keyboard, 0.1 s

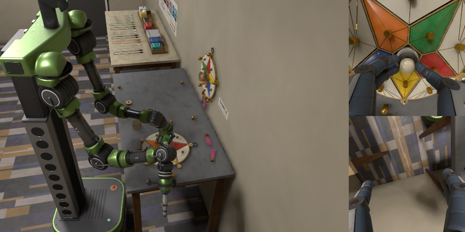R 0 1137 767, 0 100 0, -4 0 100, 126, tips 0 -75 146, 12 74 147, -12 74 147. L -5 1254 1236, 0 100 1, 88 0 48, 29, tips 0 24 145, 12 -23 147, -12 -22 147. Base. Camera 2110, 2 64 77, 100 -4 0

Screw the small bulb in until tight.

L> q7 x1
